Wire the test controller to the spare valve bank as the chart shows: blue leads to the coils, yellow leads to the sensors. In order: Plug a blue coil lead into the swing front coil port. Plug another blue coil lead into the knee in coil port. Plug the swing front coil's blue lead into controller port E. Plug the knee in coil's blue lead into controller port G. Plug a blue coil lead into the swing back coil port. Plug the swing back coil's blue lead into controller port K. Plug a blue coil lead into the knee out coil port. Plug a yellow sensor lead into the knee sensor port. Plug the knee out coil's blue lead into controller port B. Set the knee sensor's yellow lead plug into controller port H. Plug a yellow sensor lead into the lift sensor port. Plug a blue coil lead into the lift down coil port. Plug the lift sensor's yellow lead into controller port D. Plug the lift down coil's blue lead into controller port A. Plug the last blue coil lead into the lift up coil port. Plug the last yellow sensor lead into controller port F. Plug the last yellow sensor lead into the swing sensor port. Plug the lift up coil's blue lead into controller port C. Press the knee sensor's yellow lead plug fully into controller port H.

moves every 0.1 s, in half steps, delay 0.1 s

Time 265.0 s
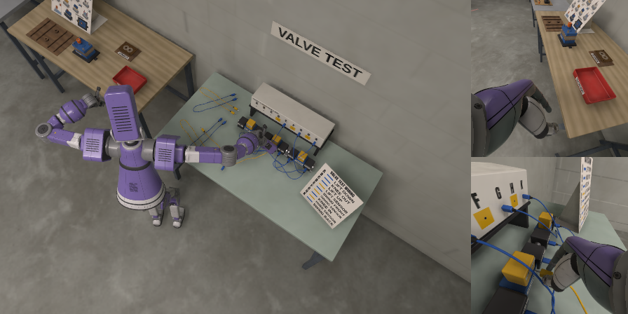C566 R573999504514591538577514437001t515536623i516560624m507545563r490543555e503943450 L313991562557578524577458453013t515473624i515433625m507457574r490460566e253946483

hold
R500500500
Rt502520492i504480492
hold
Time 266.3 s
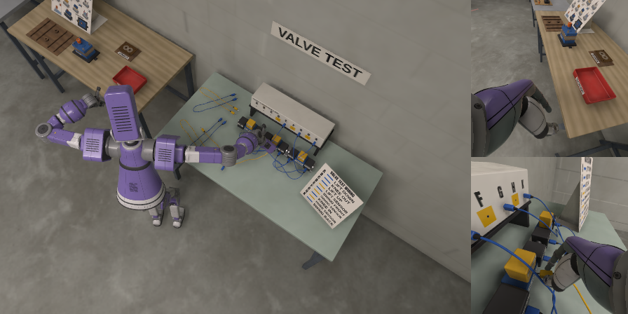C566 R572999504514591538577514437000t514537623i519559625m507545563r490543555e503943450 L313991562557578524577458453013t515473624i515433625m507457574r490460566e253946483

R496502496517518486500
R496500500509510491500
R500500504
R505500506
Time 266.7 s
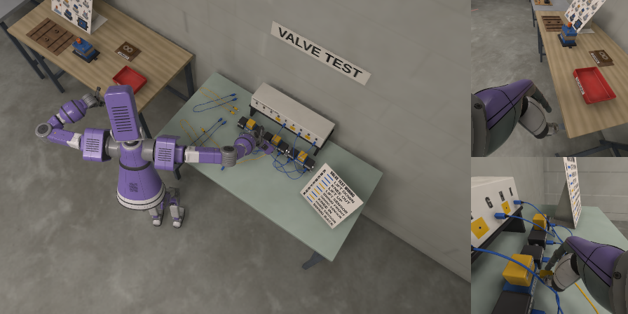C566 R572999504527585545570514430000t513537623i519559625m507545563r490543555e503941449 L313991562557578524577458453013t515473624i515433625m507457574r490460566e253946483

R507500507
R507500507
R505500508
R503500508
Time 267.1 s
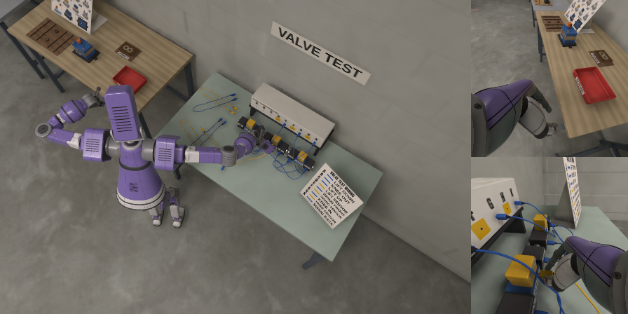C566 R573999505528585544570514430000t512537623i519559625m507545563r490543555e503943450 L313991562557578524577458453013t515473624i515433625m507457574r490460566e253946483

R503500508
hold
hold
hold
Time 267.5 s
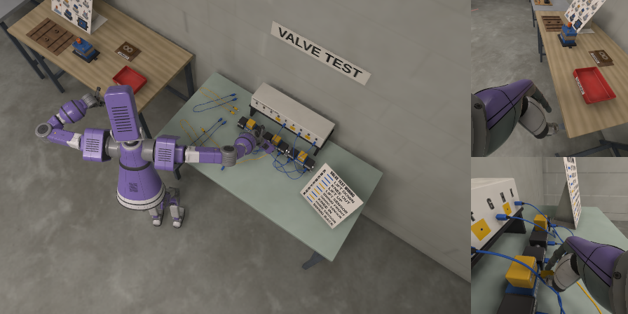C566 R573999505528585544570514430000t511538623i519559625m507545563r490543555e503943450 L313991561557578524577458453013t515473624i515433625m507457574r490460566e253946483

R496500500
R491500495
R491500491
R493500491
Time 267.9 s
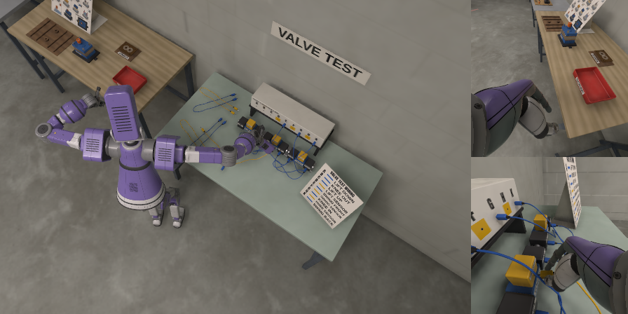C566 R572999505528585545570514430000t512538623i519559625m507545563r490543555e503942450 L313991562557578524577458453013t515473624i515433625m507457574r490460566e253946483

R495500490
R495500492
hold
hold
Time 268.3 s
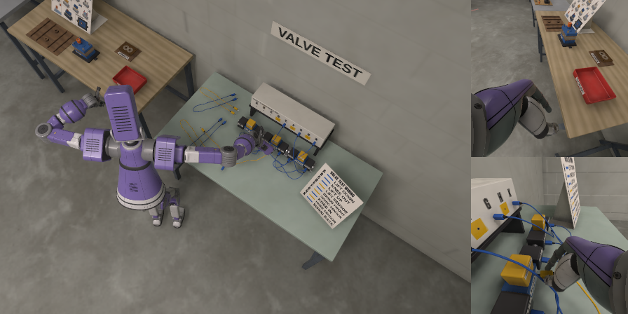C566 R571999503528585545570514430000t512538623i519559625m507545563r490543555e503941448 L313991562557578524577458453013t515473624i515433625m507457574r490460566e253946483

R500500500
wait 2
R504496504491518509500
R507494509482532518500
R503496514484528518500
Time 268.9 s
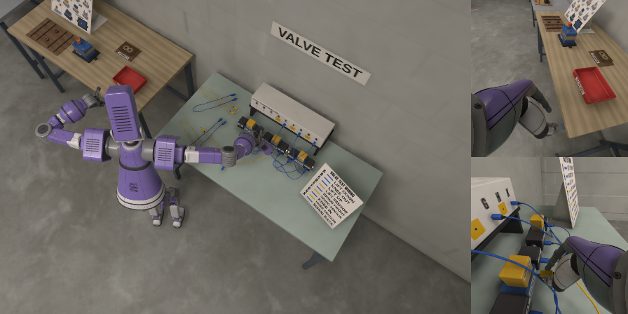C566 R572999503528587541566514426000t512538623i519559625m507545563r490543555e503942450 L313991561557578524577458453013t515473624i515433625m507457574r490460566e253946483

R501500512491518511500
R503500508496508504500
R505500506
R507498507
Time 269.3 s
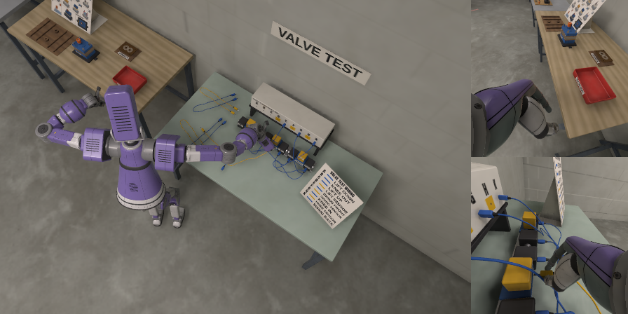C566 R572999505525592530553513416000t512538623i519559625m507545563r490543555e502949457 L313991562557578524577458453013t515473624i515433625m506457574r490460566e253946483

R507500509
R507500507
R505498508
hold
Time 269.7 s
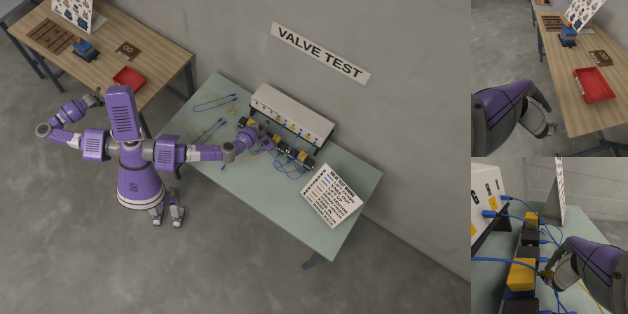C566 R573999506525592530553513416000t511538623i519559625m507545563r490543555e502951459 L313991562557578524577458453013t515473624i515433625m507457574r490460566e253946483

hold
hold
R502500502504484498500t507524490i502475489
R504500502506468497500t507525490i502474488
